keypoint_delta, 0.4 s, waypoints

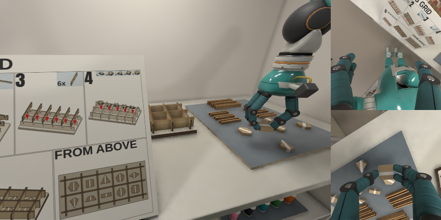R 284 176 284, 0 100 0, -98 0 20, 30, tips 0 -23 146, 12 23 146, -12 23 146. L -273 -190 -41, 0 100 0, 70 0 72, 126, tips 0 75 145, 12 -74 147, -12 -74 147. Base. Head -46 25. Camera 264, 0 42 91, 100 0 0

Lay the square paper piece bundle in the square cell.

R373493590481499490520500506t500502500i500498499m500498499 L500500501 E500500
